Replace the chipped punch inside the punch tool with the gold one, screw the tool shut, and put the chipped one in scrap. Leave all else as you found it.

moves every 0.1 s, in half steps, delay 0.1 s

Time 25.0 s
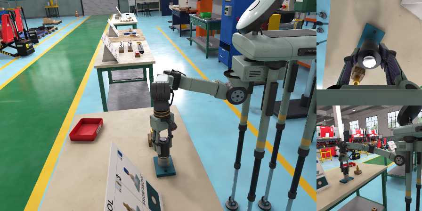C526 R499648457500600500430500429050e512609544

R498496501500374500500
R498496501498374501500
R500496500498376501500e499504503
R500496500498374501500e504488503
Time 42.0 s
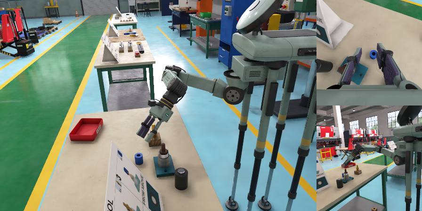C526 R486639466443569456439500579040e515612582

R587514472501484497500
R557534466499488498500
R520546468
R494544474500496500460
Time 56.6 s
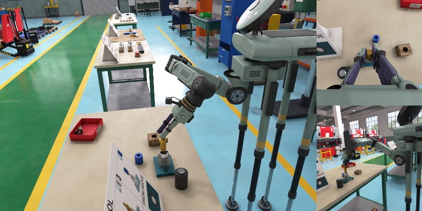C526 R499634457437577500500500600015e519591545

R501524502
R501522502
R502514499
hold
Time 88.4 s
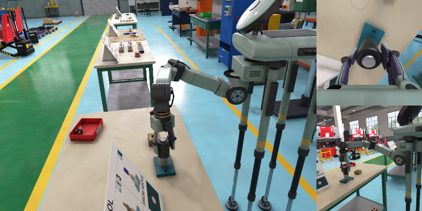C526 R499649457500600500574500567060e515597545

R498500501500378500500
R500500500500376500500
R500500500500374500500
R500500500500376500500
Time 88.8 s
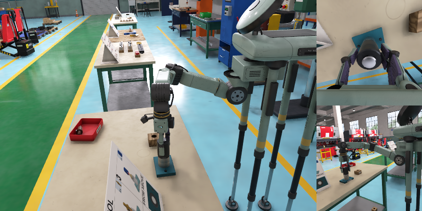C526 R499649457500600500495500600060e513602545

R500500500500378500500
R502500499500376500500
R500502500500376500500
R500502500500376500500e493526494
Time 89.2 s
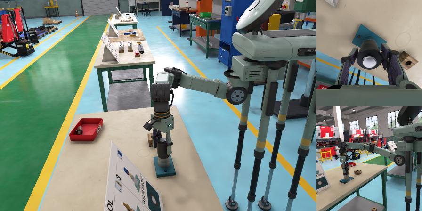C526 R499649457500600500420500560060e512607545

R500502500500378500500
R500500500500378500500e500498500
R500500500500376500500
R500498500500376500500
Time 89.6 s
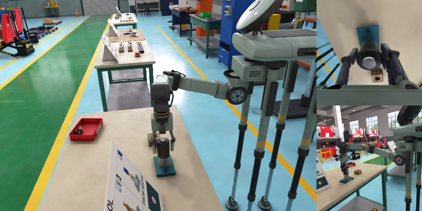C526 R499649457500600500403500478060e511608544

R500502500500376500500e499506498
R500500500500378500500e504488503
R500498500500378500500
R500498500500376500500
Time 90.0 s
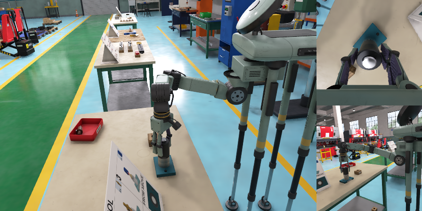C526 R499649457500600500454500411060e512608544

R500502500500374500500e500500500
R500502500500374500500e503490501
R500498500500384500460
R500500500500426500460
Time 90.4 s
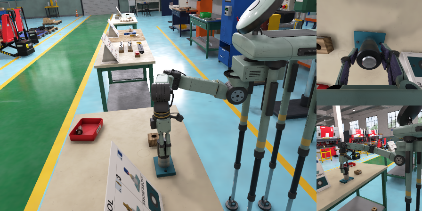C526 R499649457500600500539500408059e512608544

R500502500500470500460
R500500500500494500460
R500500500500500500490
R500500500500502500490
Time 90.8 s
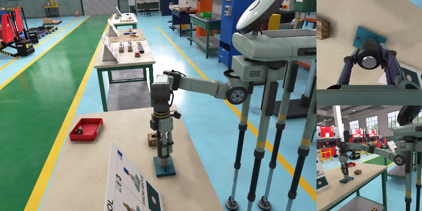C526 R499649457500600500551500414051e511609544

R500500500500502500490
hold
R500500500500508500500
R500502500500550500500
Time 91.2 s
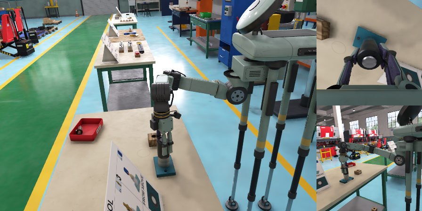C526 R499649457500600500549500413050e511609544

R500506500500596500500
R500506500500622500500
R500506500500628500500
R500506500500624500500
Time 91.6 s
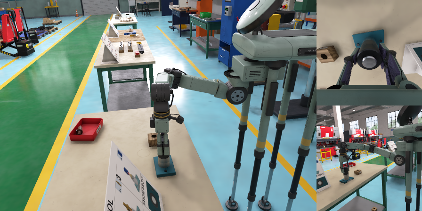C526 R499649457500600500476500403050e512605545

R500506500500628500500
R500506500500626500500
R500506500500628500500
R500506500500626500500
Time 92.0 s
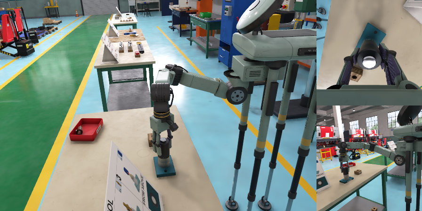C526 R499650457500600500409500459050e514601545

R500506500500626500500e503492501
R500506500500626500500
R500506500500628500500e502496499
R500506500500628500500e497506499
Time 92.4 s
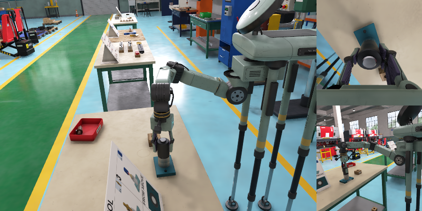C526 R499650457500600500411500546050e515598546

R500506500500626500500
R500506500500624500500e497504499
R500506500500626500500e498502496
R500506500502628499500
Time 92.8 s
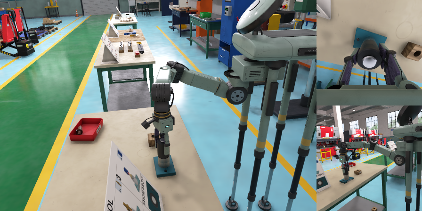C526 R499650457499600500480500598050e515599546

R500506500499628498500e498502496
R500506500500628500500e497506499
R500506500500624500500e497508499
R500506500499610498500e496510500
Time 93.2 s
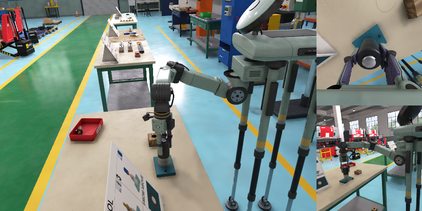C526 R499650457499600500563501578050e515598545

R500506500499588498500
R502504499499556498500
hold
hold
